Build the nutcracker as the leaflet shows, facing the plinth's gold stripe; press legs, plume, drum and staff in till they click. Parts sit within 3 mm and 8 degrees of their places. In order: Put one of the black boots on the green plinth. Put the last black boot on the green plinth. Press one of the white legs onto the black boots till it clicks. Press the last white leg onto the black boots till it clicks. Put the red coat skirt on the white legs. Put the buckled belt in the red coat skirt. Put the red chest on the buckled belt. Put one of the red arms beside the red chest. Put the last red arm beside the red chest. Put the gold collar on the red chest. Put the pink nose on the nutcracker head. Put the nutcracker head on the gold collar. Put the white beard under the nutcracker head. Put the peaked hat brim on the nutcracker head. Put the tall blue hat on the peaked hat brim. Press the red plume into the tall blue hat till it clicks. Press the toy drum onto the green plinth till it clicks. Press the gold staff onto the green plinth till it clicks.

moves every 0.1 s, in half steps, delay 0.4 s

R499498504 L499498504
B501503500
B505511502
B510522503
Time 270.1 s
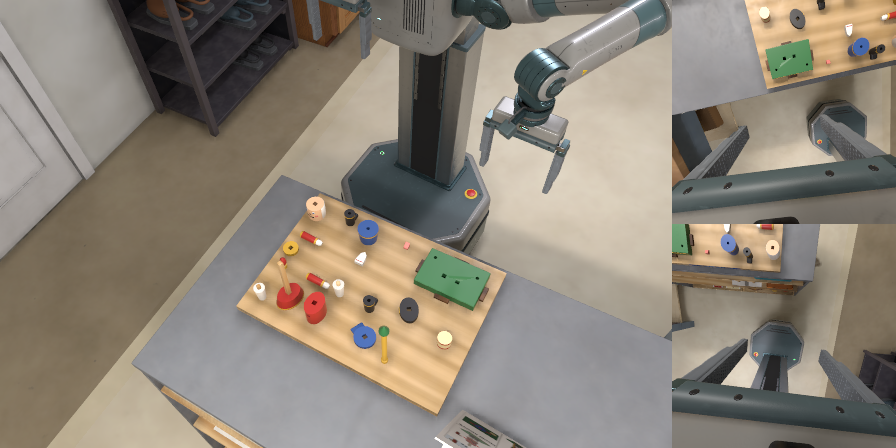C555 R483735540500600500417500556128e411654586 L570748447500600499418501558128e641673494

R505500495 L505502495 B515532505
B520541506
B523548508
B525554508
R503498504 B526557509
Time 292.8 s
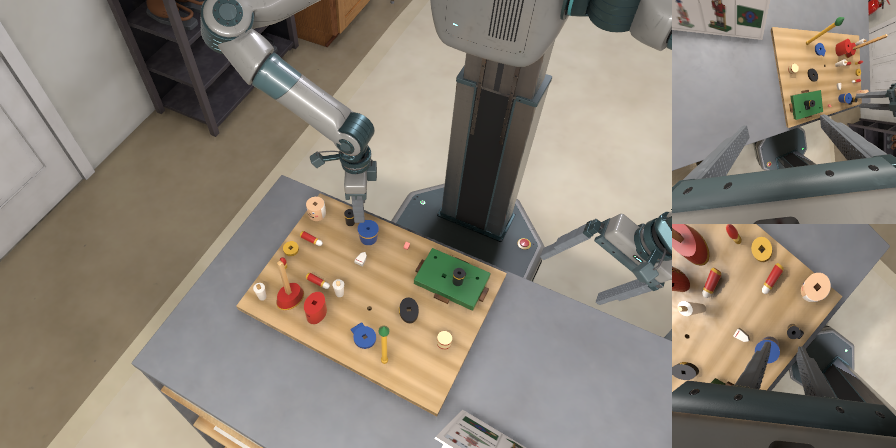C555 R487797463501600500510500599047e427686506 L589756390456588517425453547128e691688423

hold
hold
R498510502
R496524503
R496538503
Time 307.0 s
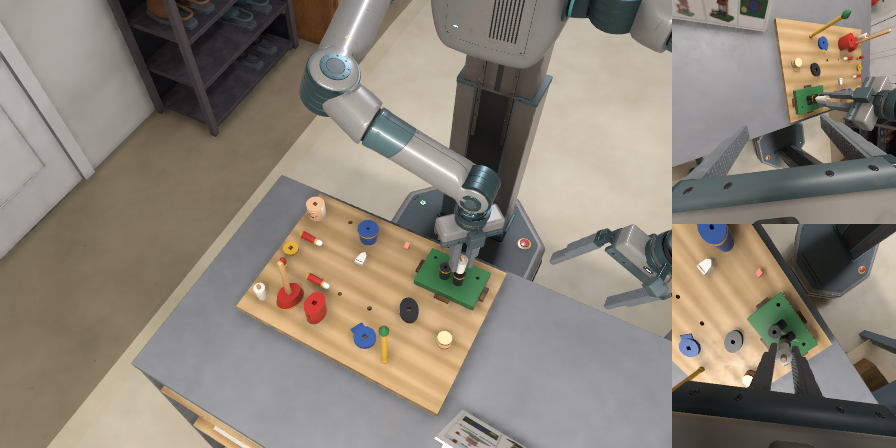C555 R543791418498600499597502526025e479692464 L593758389457587523425451545128e691690423

hold
R499506504
hold
hold
R500498502
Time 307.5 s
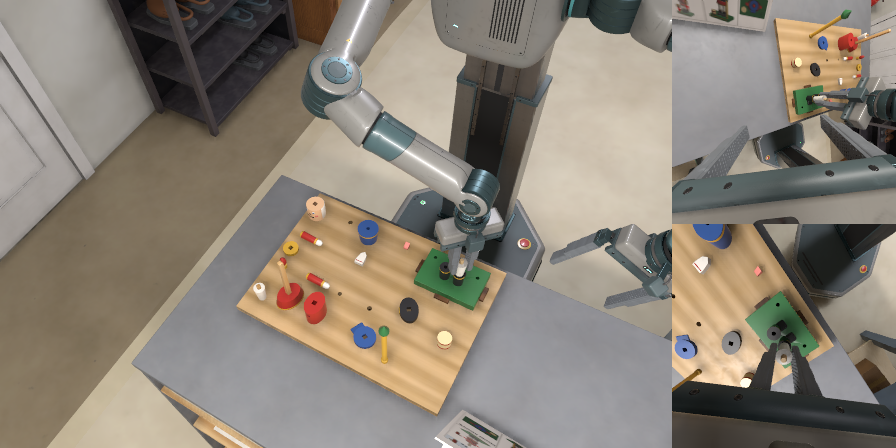C555 R543794418498600499597503526025e479694464 L593758389457587523425451546128e691689423

hold
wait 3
R499498504
hold
hold
R498498502500500500522
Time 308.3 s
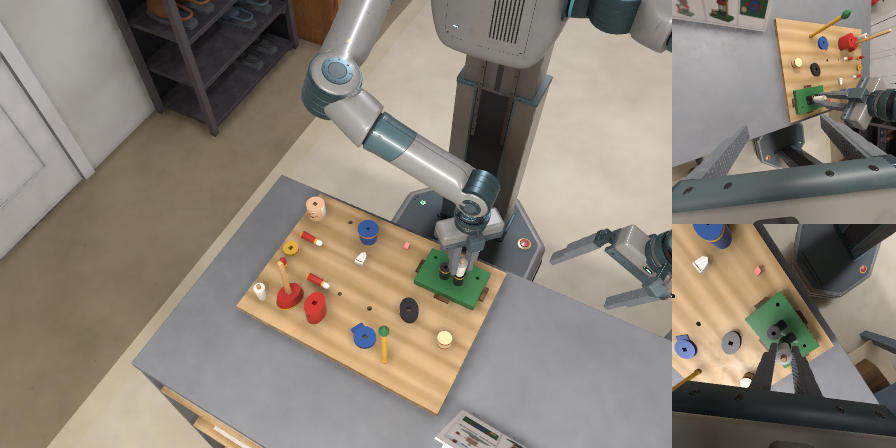C555 R543794418498600499597503526025e479694464 L593758389457587523425451545128e691690423

hold
hold
R501498504
hold
R499496504
R499490504
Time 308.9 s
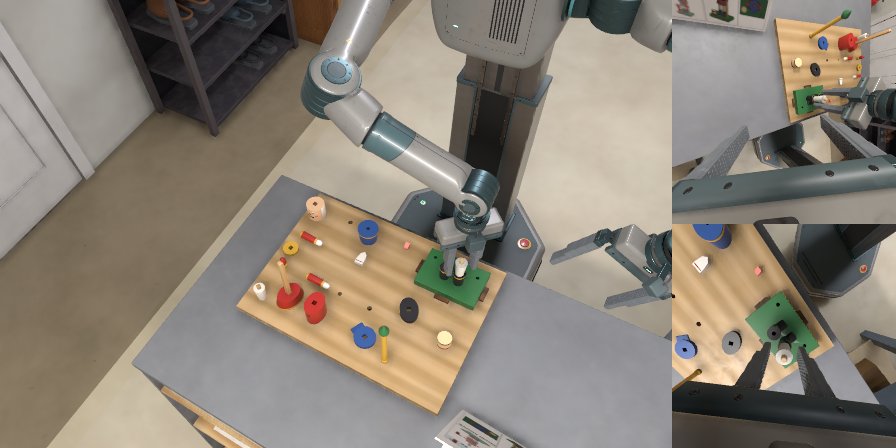C555 R543794418498600499597502526047e479694464 L593758389457587523425451545128e691690423

R499474504
R497458507
R494442513
R485438524500496500500
R466442545500492502500
R443452565500488502500
R417466569502486500500
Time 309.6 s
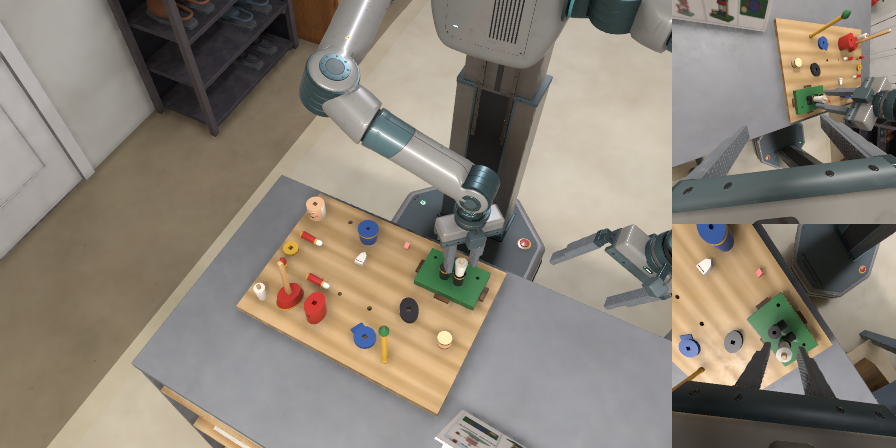C555 R543790419498600499597502526047e478692464 L593758389457587523425451545128e691690423

R393480558502486500500
R376494536502488500500
R365504520502488500500e409492566
R360510508502488500500
R355512505502488500500
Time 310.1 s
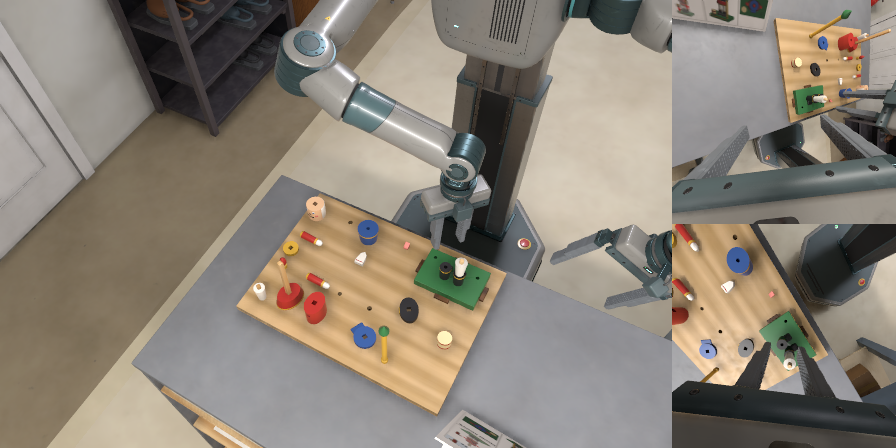C555 R534778428497600498595503532047e466682470 L593758389457587523426451545128e691690423

R355512505502490500500
R353516505500490500500
R353518505500490500500e441508565
R353518503500490500500
R355516501500490500500
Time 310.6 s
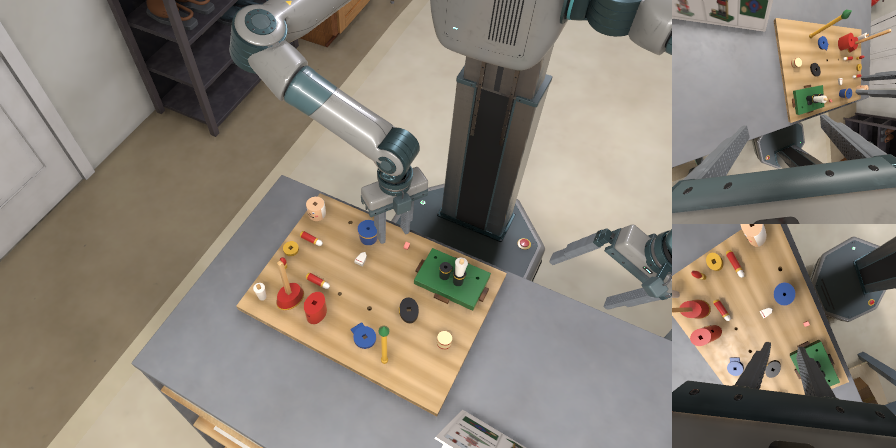C555 R503779432498600499591502542047e444681485 L593758389457587523425451545128e691691423

R356518499500490502500
R358516496500488502500
R361518490498486502500
R373524476498482500500
R389532458500480500500
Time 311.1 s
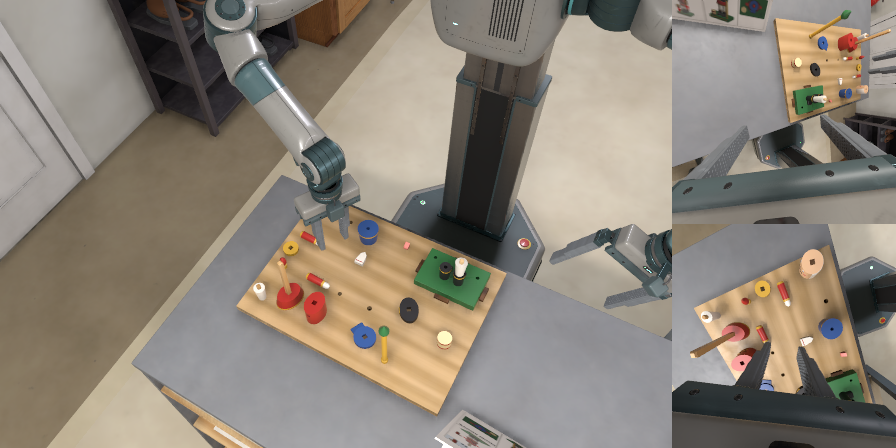C555 R469783433499600499587501549047e430683501 L593758389457587523425451545128e691689423

R410540438500476500500
R431544429500474500500
R455536440500478500500
R472524460498484502500
R487510482
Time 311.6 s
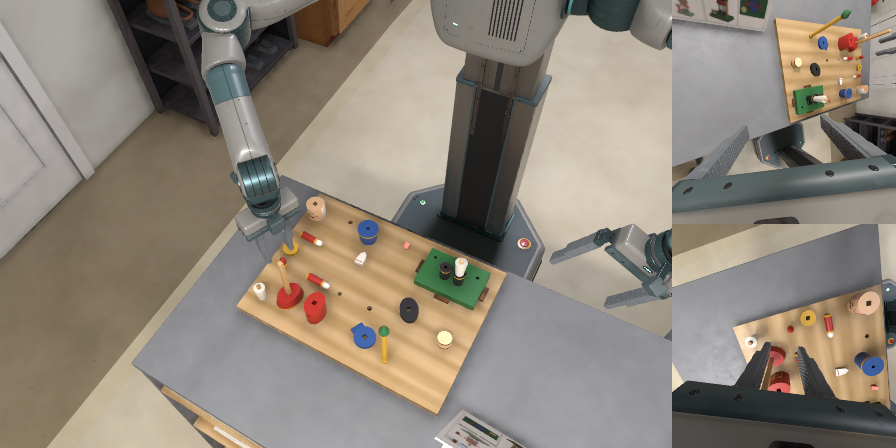C555 R439789428500600499581501559047e426689507 L593758389457587523425451546128e691689423

R497502494
hold
hold
R500498502500500500500
hold
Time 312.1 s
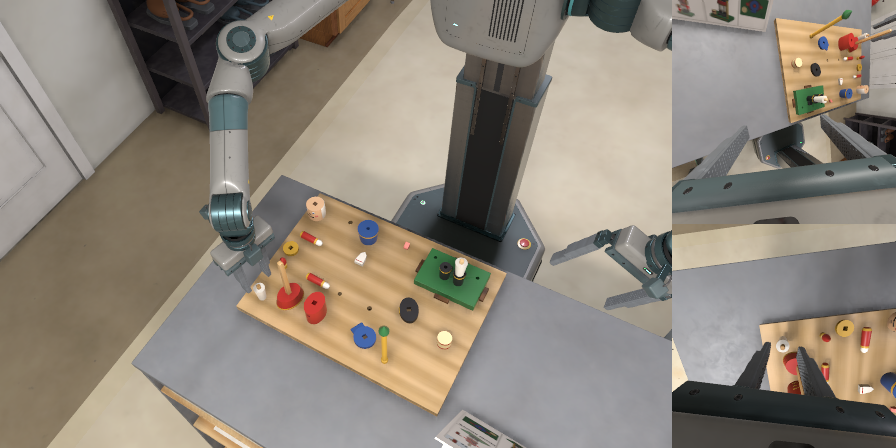C555 R428796415500600500571500571047e435698497 L593758389457587523425451545128e691689423

hold
R501510504
R501522504
R503538504
R500546502
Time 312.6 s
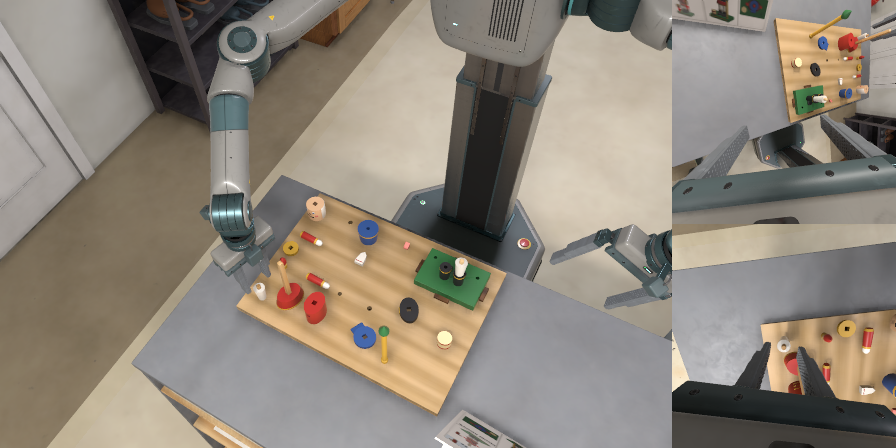C555 R428796415500600500571500571047e435698496 L593758389457587523425451545128e691689423

R500546502
R499540504
R499528504
R501520504
R500508502
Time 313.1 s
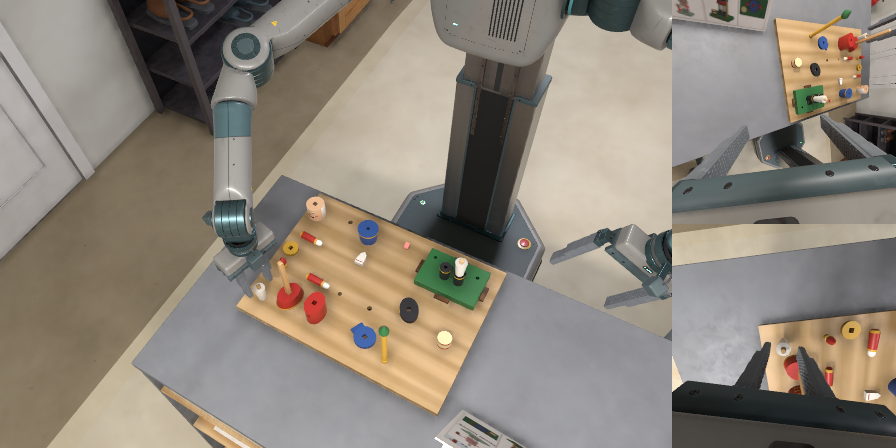C555 R429802415500600500571500571047e437702495 L593758389457587523425451545128e691689423

R501502504
hold
hold
hold
R500498502500500500460
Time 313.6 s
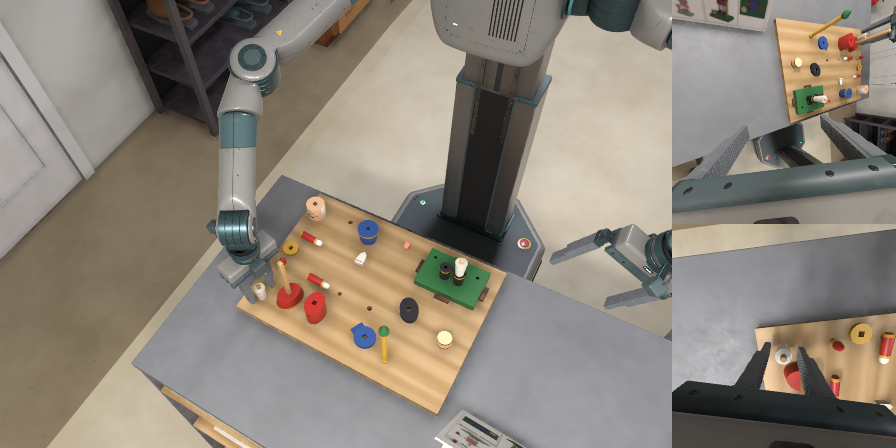C555 R429809415500600500571500571047e439706494 L593758389457587523425451546128e691689423

R500498502500500500460
R500498502500500500460
R501498504500500500490
R501498504500500500490
R501498504500500500490
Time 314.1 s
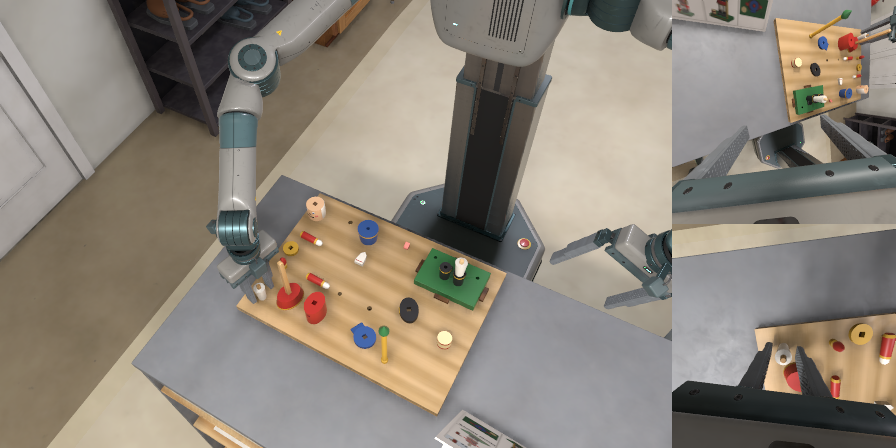C555 R428809415500600500571500571028e439706494 L593758389457587523425451545128e691689423

hold
R498492502
R498484502
R501466504
R505450507
R515436520
R528432536
R547430562502500500500
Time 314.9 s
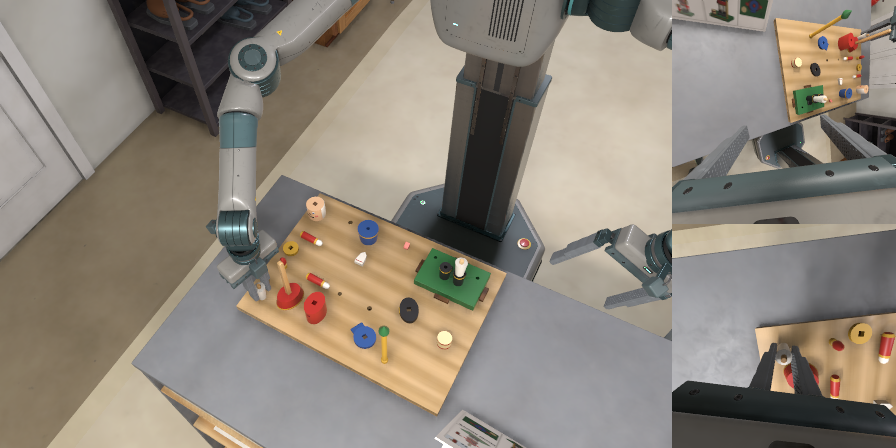C555 R428808415500600500571500571025e439706494 L593758389457587523425451545128e691689423

R568434579
R593448573
R613462554e490462512
R631476527
R643482508
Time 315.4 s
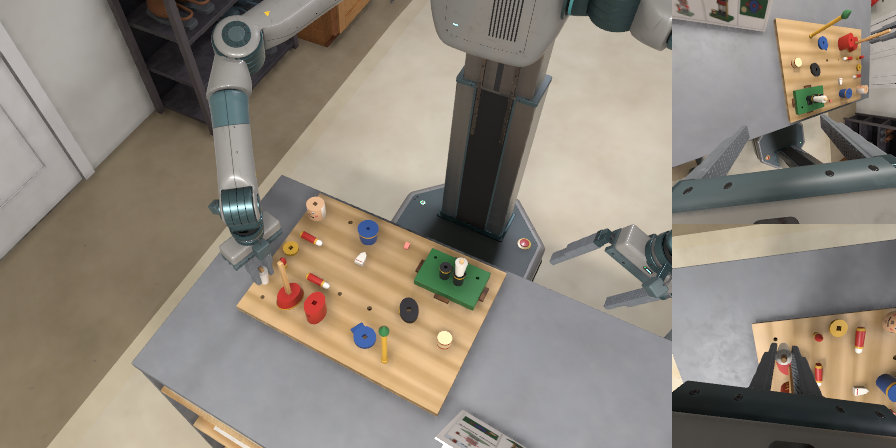C555 R433795421499600500571501571025e431695501 L593758389457587523426451545128e691689423

R650490501
R649492499
R649492497
R651490494e564502426
R650492492e575502420
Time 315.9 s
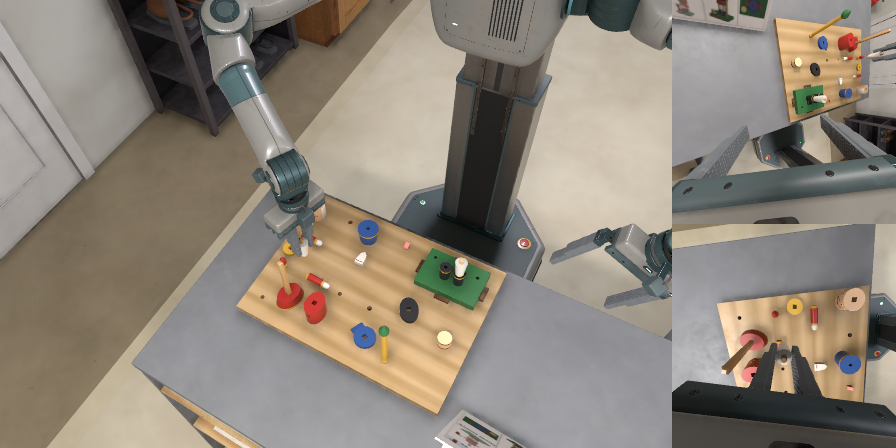C555 R459787431499600500571501571025e428687504 L593758389457587523425451545128e691689423

R648494493502500498500e582506421
R648500489e586512425
R647506483499500496500
R639510480
R625510482
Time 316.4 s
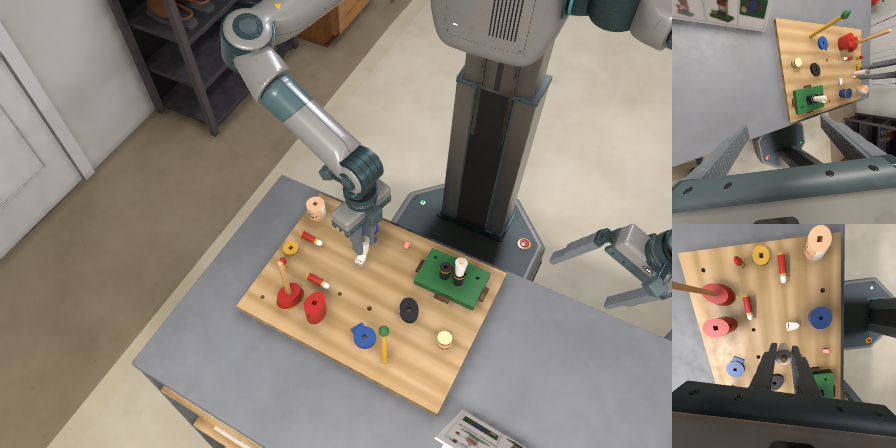C555 R494785429499600501571500571025e441686488 L593758389457587523425451546128e691689423

R593508488
R562506495
R528502498
R510500501
R500498502500500498500
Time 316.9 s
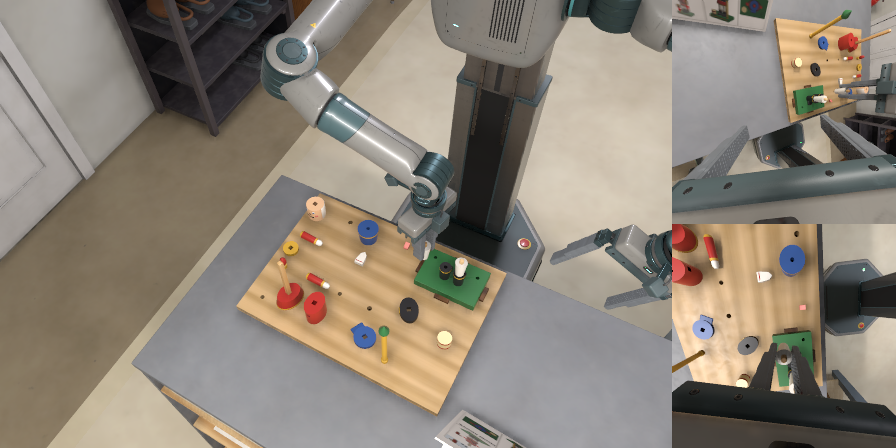C555 R526787425500600502571499571025e462690472 L593758389457587523425451546128e691689423

hold
hold
R502500500
R506502497498500500500
R508510497
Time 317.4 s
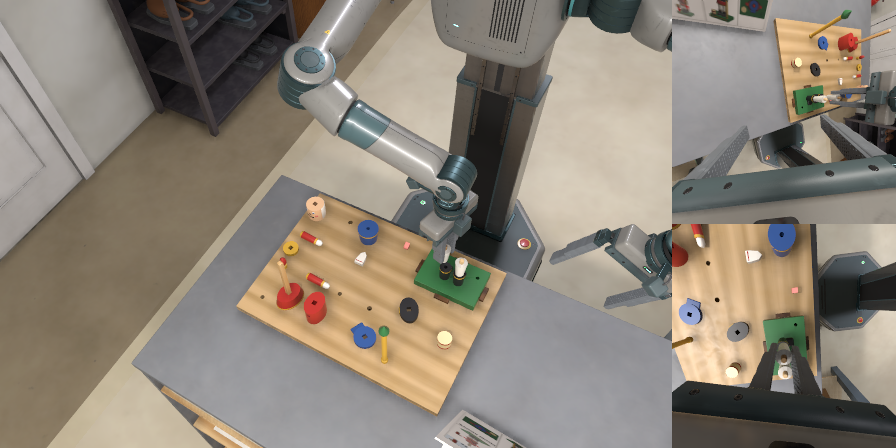C555 R534788424501600501571499571025e468692469 L593758389457587523425451546128e691689423

R508514497
R506518499
R502518502
R501518504
R499516504
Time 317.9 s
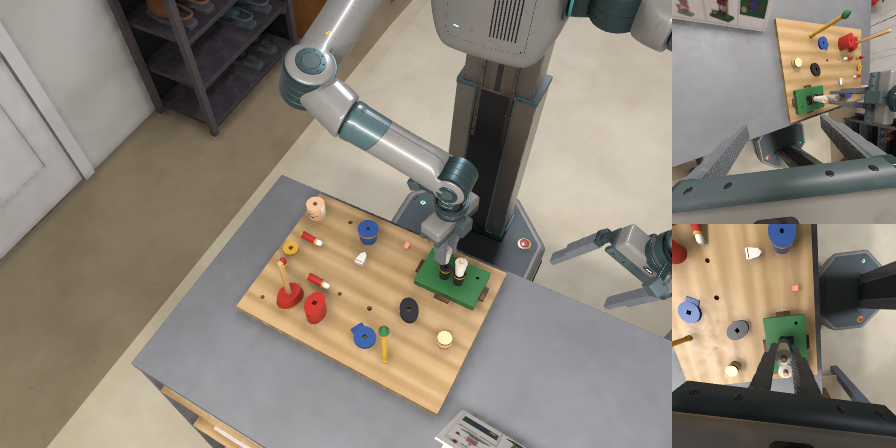C555 R535789423501600501571499571025e469692469 L593758389457587523425451545128e691689423

R501514504
R501510504
R501506504
hold
hold
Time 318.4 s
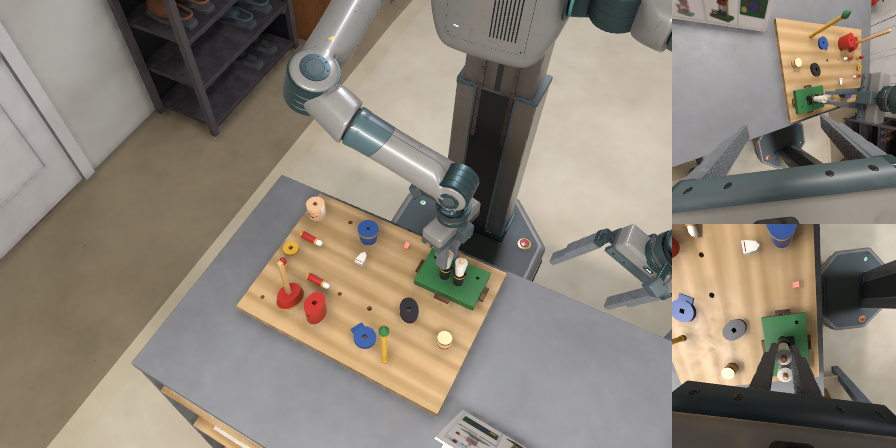C555 R536793423501600501571499571025e470695468 L593758389457587523425451545128e691689423

R498498502
hold
hold
hold
R501498504498500500516
hold
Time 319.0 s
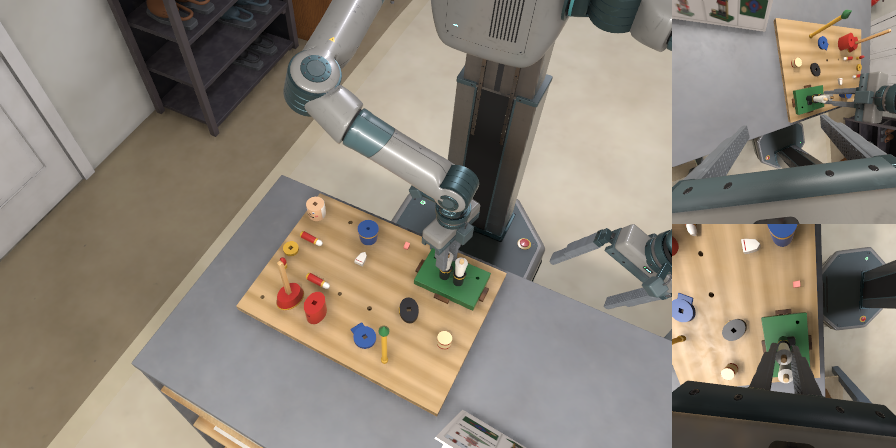C555 R536794422501600501571499571025e470696468 L593758389457587523425451545128e691689423

hold
hold
hold
R498494502
R499486504
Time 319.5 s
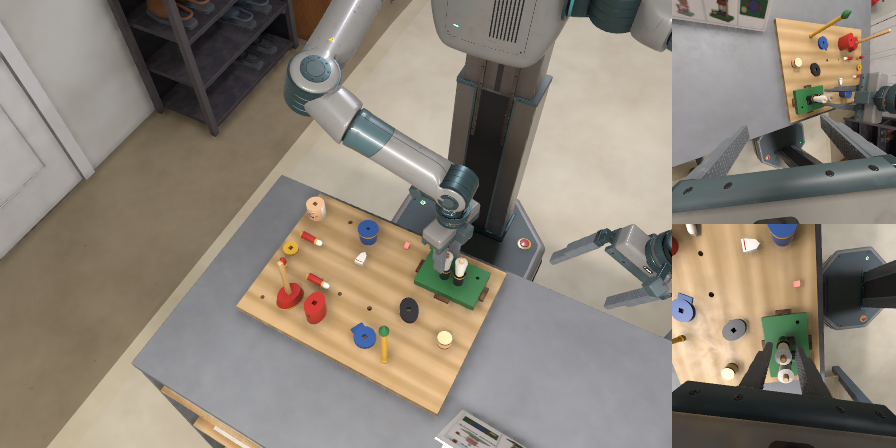C555 R536794422501600500571499571041e470696468 L593758389457587523425451545128e691689423

R497468505
R494448503
R484432500
R465422499
R437416499
R413414497500502500500
R394412495
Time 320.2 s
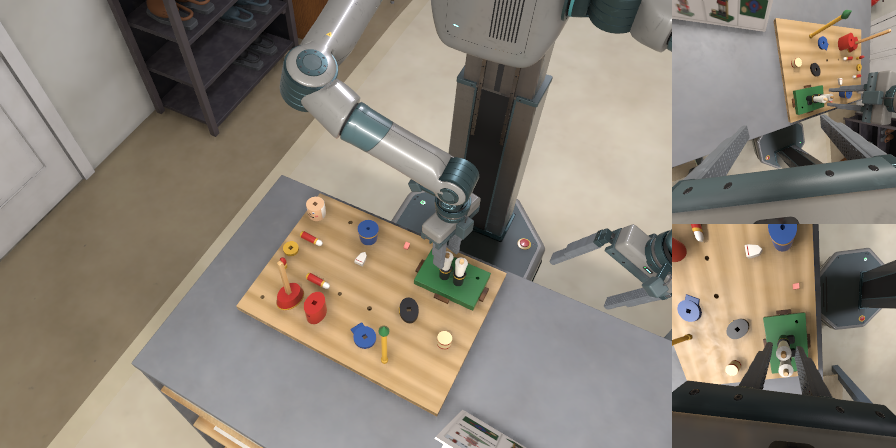C555 R535787422501600500571500571041e469693468 L593758389457587523425451545128e691689423

R382420495502504500500
R372438494
R364460495502504502500
R358478494500504502500
R354488495e445496552
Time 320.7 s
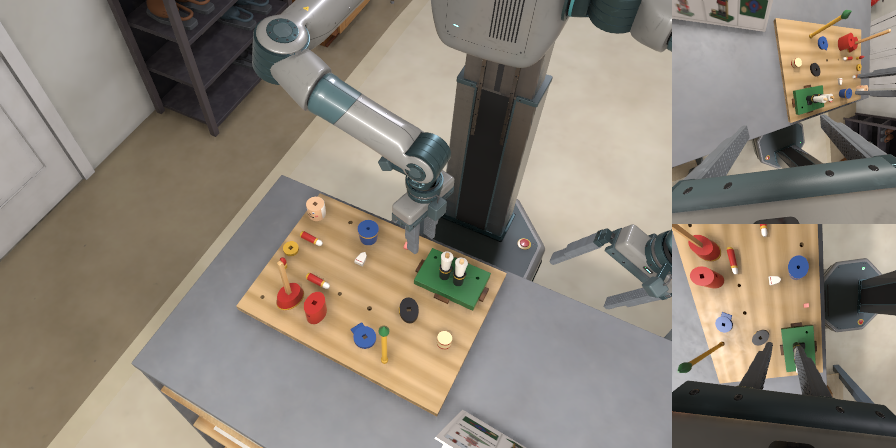C555 R518768421501600499571500570041e457681475 L593758389457587523426451545128e691689423

R352496495498504502500e451500550
R353502493e458506544
R355512489500504500500e467516537
R361522486
R368532481498504502500
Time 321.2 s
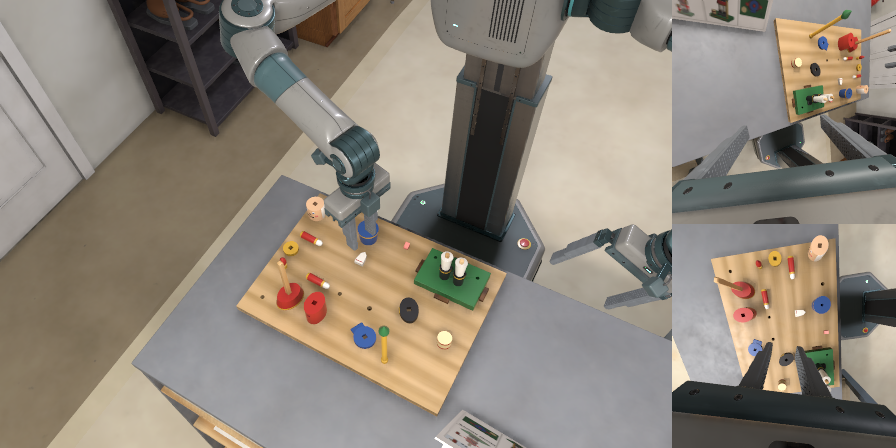C555 R486761419501600500573499568041e441676488 L593758389457587523425451545128e691689423

R388534482
R420530489
R451518495
R478506499
R492500501
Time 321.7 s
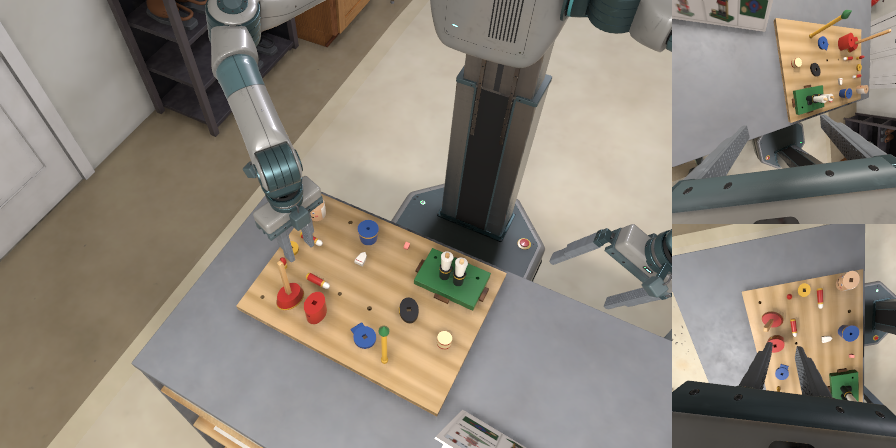C555 R454766415501600500575499566041e433679497 L593758389457587523425451545128e691689423

hold
hold
R499516504500500500489
R499536506
R499566506
R497586505
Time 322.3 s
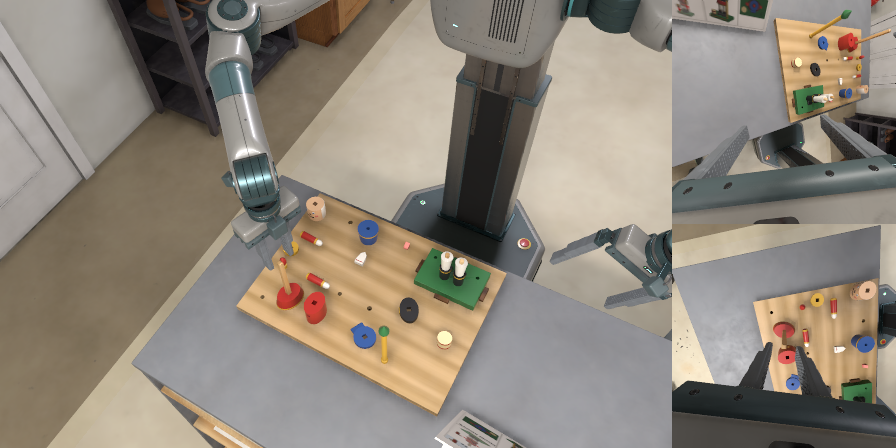C555 R445769413500600499575500566041e433683497 L593758389457587523425451545128e691689423

R497596507
R497590505
R499572506
R499556506
R501538504
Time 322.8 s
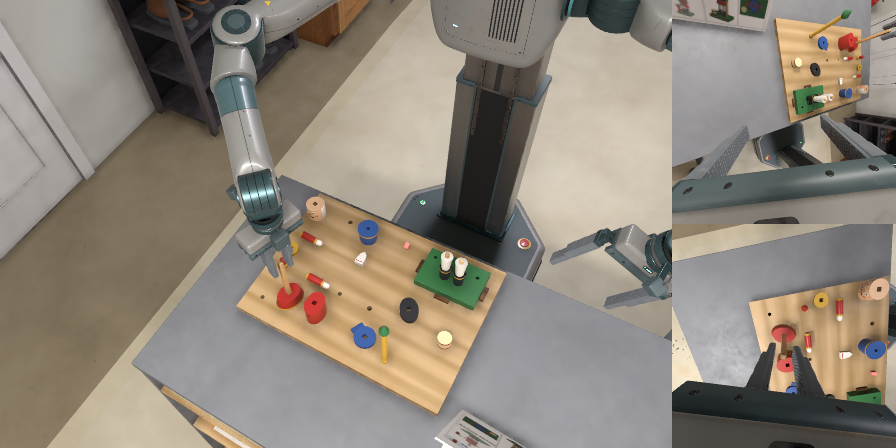C555 R445782414500600500575500566030e434689496 L593758389457587523425451545128e691689423

R500526502
hold
hold
hold
hold
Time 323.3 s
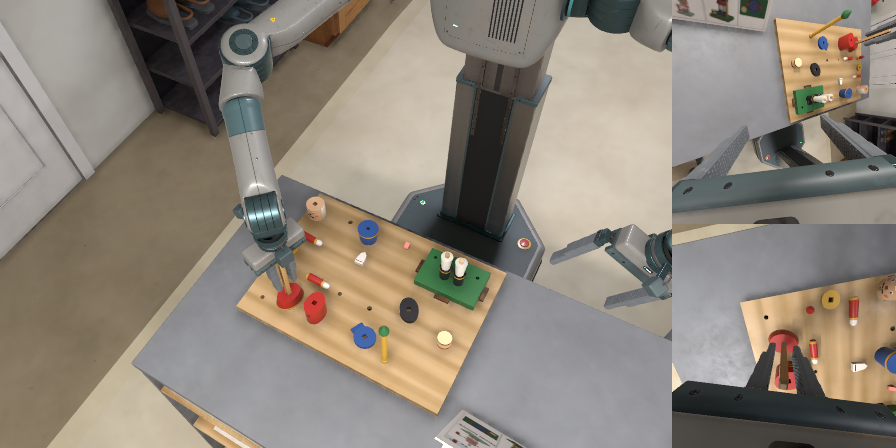C555 R445797414500600500575500566030e436699495 L593758389457587523425451546128e691689423

R500498502500500500470
hold
hold
hold
R499498504
hold
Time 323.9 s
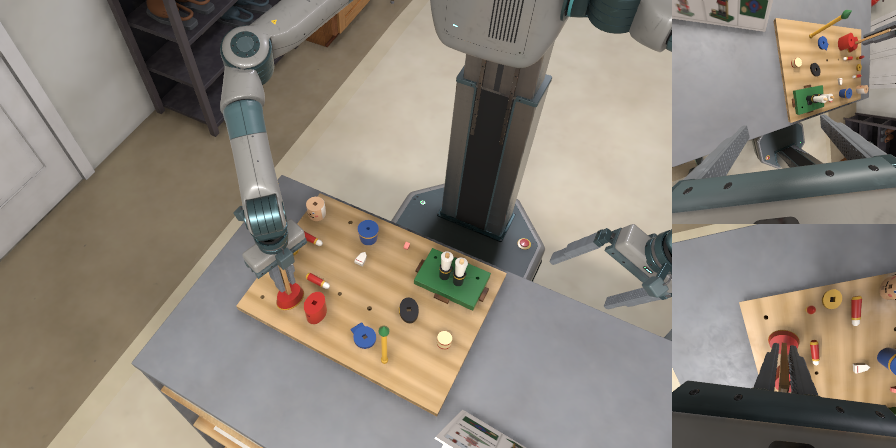C555 R445798414500600500575500566010e436700495 L593758389457587523425451545128e691689423

R499496504
R501490504
R503474506500502502500
R508456513
R518440528503506504500
R535428545505512505500e483446511
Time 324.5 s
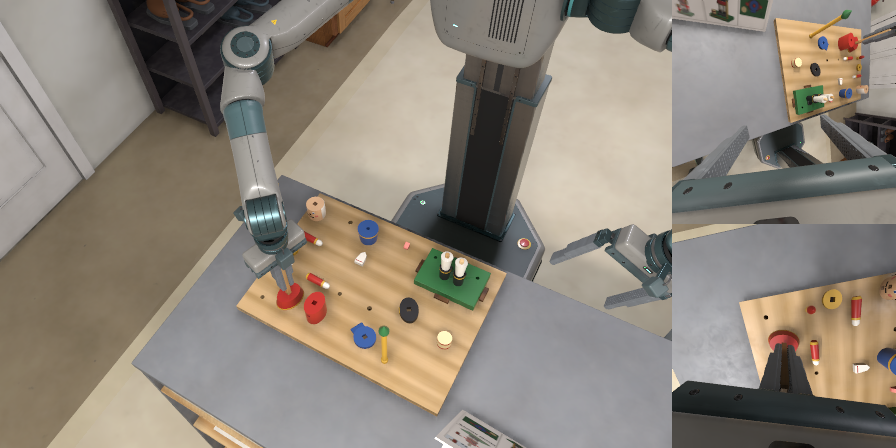C555 R445798414500600500575500566010e436700495 L593758389457587523425451545128e691689423

R556422554507520507500e489438506
R583424555507528507500
R605434543505538505500
R623444527503548504500
R633450511500552502500
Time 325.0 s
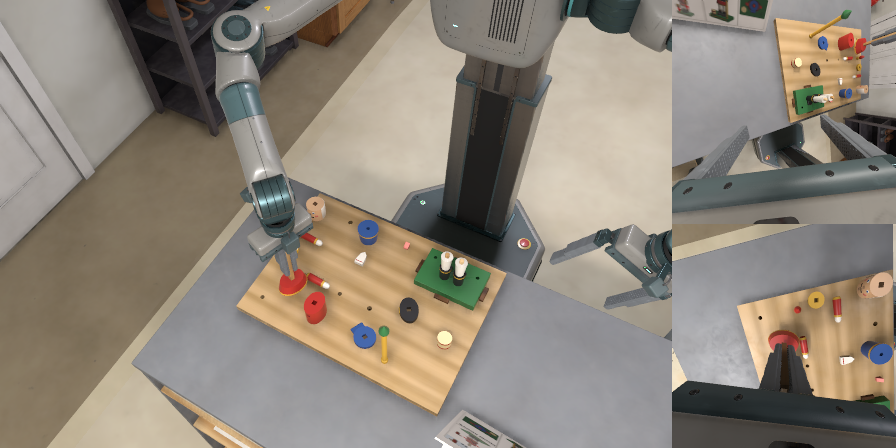C555 R449786419497600501579502562010e433692497 L593758389457587523425451545128e691689423

R640454502500554502500
R641454498498556502500
R645454497498556500500e569472433
R645456497496556501500
R643460499496556503500
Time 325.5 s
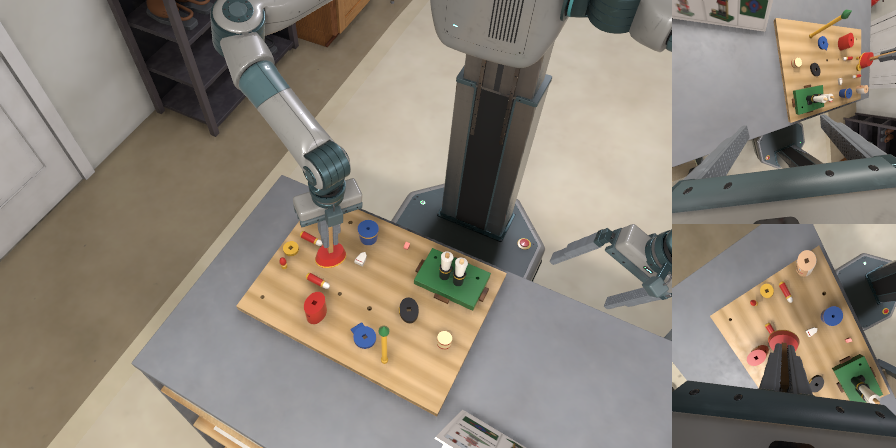C555 R475773426494600505595505532010e435681494 L593758389457587523425451545128e691689423

R641468500496556501500
R643476495494554499500
R638490492493550495500
R628508491491544493500
R604518495491534493500
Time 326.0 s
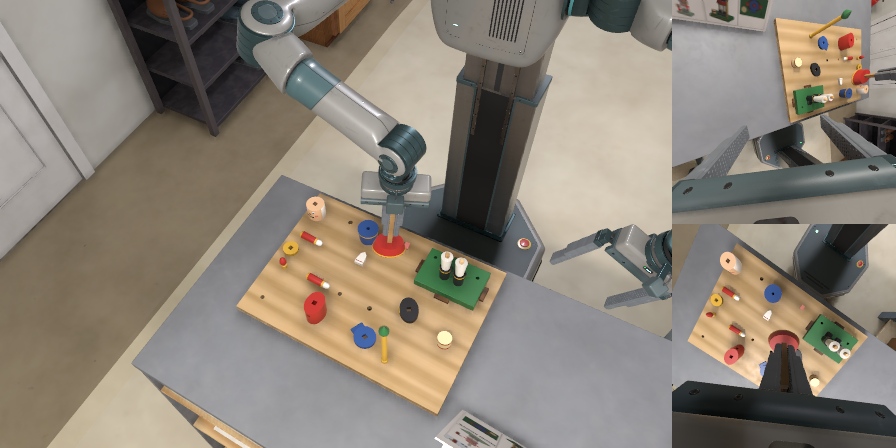C555 R508763425494600505599507488010e451674480 L593758389457587523425451545128e691689423

R574516497493524493500
R542510500495514495500
R518504501
hold
R500498502
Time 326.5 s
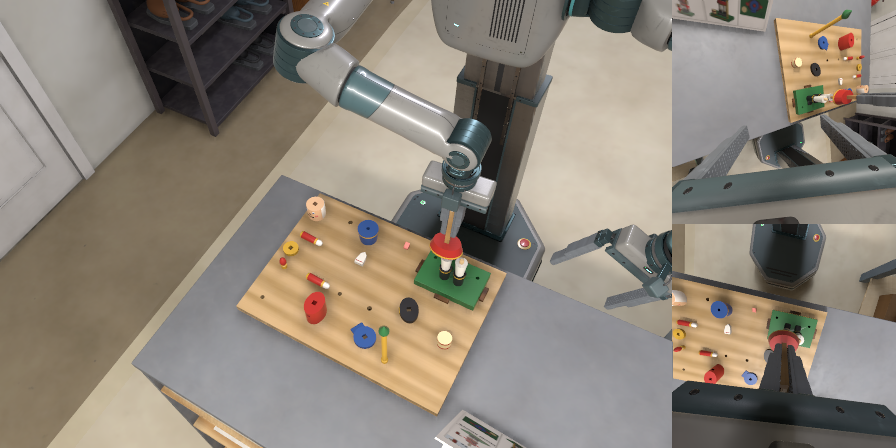C555 R537764424498600501589502454010e468675469 L593758389457587523425451545128e691689423

hold
hold
R496502499
R493506495
R493510493
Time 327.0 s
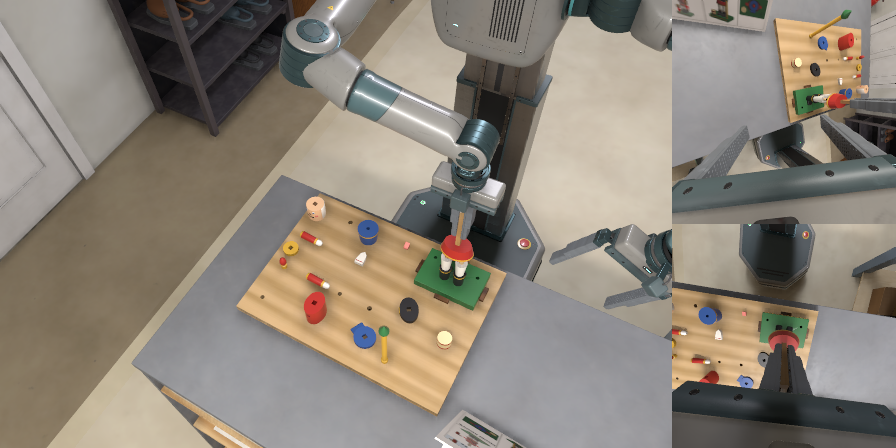C555 R541765423500600500587500451010e471676467 L593758389457587523425451546128e691689423

R493514495
R498516498
R498518502
R500518502
R499516504
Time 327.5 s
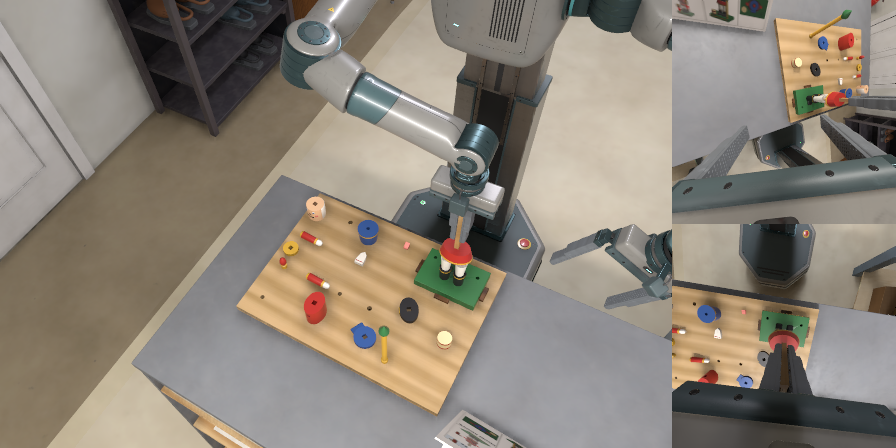C555 R540766422500600500587500451010e471677467 L593758389457587523425451545128e691689423

R499512504
R499508504
hold
hold
R501502504500500500527 L500498502502500500460
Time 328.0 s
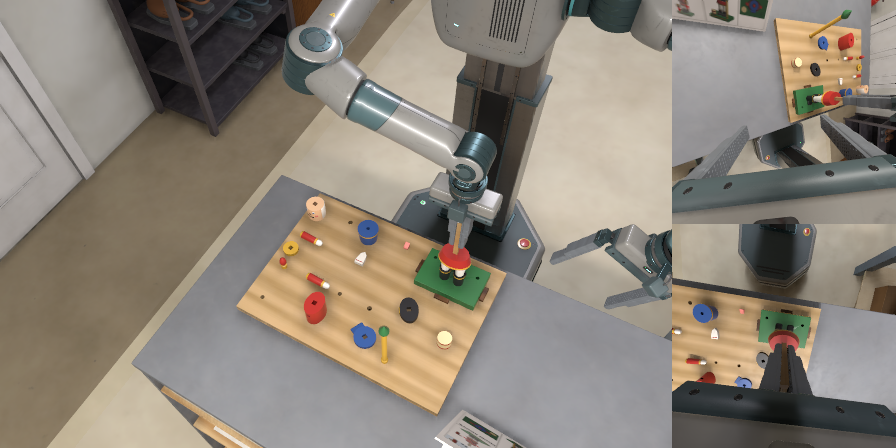C555 R540771421500600500587500451010e472680467 L593758389457587523425451545128e691689423

Re506500497 L500498502502500500460
L498498502500500500460
L499498504498500500478
hold
hold
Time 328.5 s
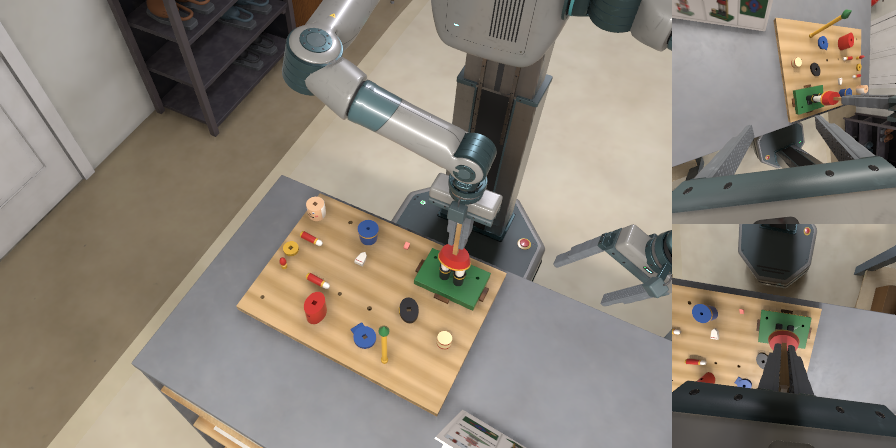C555 R540771422500600500587500451027e472681467 L593758389457587524425451545095e691689423

R498494502 L498498502
R498488502 L494500503502500498500
R498476502 L480508505501498496500
R500460502 L461518510503496492500
R500446502 L438534515506492487500
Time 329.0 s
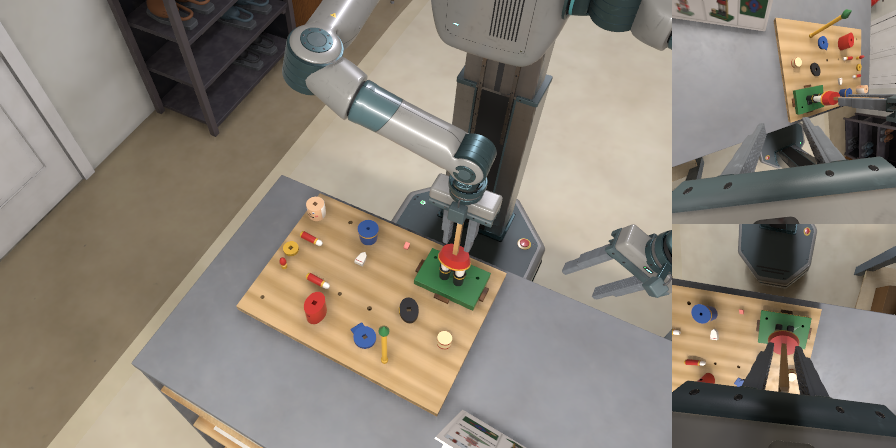C555 R540772422500600500587500451037e472680466 L593758389457587523425451545066e691689423

R498434502 L415548516508486483500
R497430505 L400558519509484478500
R498426502 L392560524509482477500
R499428504500498500500 L391560526509482477500
R499426504500494500500 L391560526507482477500e371528446
